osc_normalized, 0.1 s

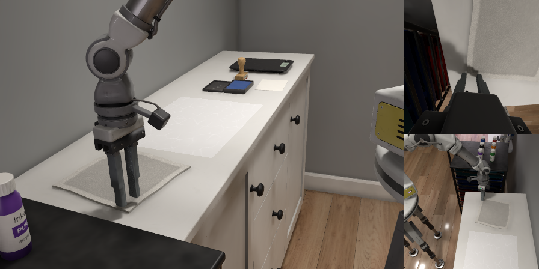R 303 492 829, 0 0 -100, 56 -83 0, 24. Camera -356 617 1207, 86 -35 -38, -40 -92 -4

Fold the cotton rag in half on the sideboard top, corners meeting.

[0.002, -0.010, -0.018, 0.000, 0.000, 0.000, 0.40]
